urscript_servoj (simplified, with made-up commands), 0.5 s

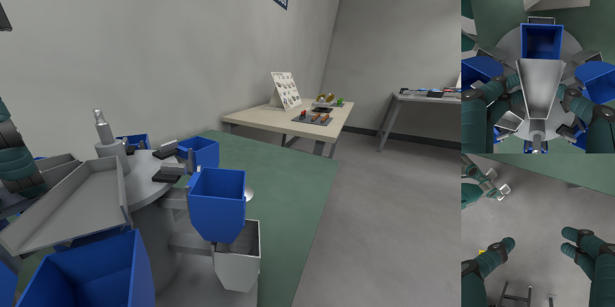R joints 79 115 -46 119 119 -100 69, 303 -407 388, -1 0 -100, 80 -60 -1, 60, tips 0 -39 146, 12 38 146, -12 38 146. L joints 111 60 -90 124 -78 75 119, 355 110 241, -1 0 -100, 83 56 -1, 38, tips 0 29 145, 12 -28 146, -12 -23 146. Torso joints 472. Base. Head -18 26. Camera 195 -28 315, 86 -28 -44, -31 -95 0
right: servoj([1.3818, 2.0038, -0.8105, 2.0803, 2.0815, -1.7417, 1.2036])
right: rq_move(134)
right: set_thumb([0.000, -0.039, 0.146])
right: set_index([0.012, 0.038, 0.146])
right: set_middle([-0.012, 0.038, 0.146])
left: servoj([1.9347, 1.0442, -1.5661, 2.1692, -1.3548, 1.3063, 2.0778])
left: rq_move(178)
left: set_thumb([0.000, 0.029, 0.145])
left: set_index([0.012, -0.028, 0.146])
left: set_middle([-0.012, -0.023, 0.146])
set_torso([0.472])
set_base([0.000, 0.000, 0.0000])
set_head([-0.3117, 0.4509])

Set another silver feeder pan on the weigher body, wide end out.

right: rq_move(132)
right: set_index([0.012, 0.038, 0.147])
left: servoj([1.9344, 1.0442, -1.5667, 2.1704, -1.3564, 1.3055, 2.0787])
left: rq_move(133)
left: set_thumb([0.000, 0.041, 0.145])
left: set_index([0.012, -0.037, 0.147])
left: set_middle([-0.012, -0.038, 0.147])
set_base([0.000, 0.000, 0.0001])
